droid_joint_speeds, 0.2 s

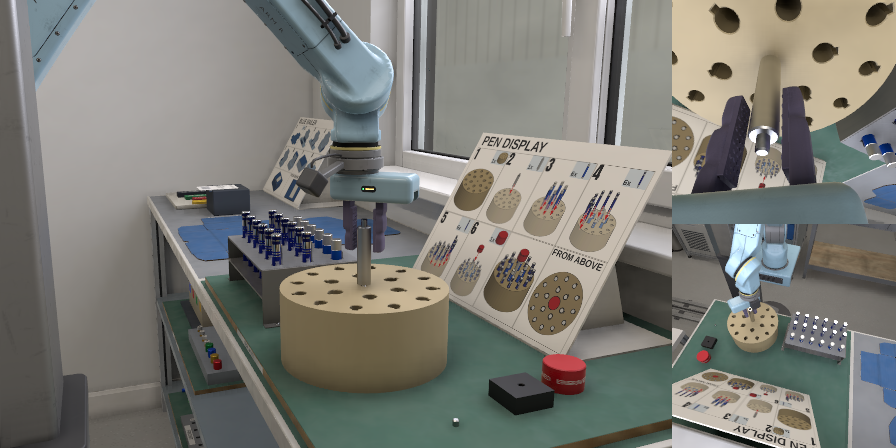R joints 73 29 -16 110 -2 50 -65, 104 -469 167, 0 0 -100, 68 73 0, 26. Torso joints 524. Camera -627 -163 350, 92 -35 -20, -36 -93 0

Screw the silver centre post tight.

[0.32, -0.05, 0.38, 0.04, -0.27, -0.05, -1.19, 0.65, 0.000]
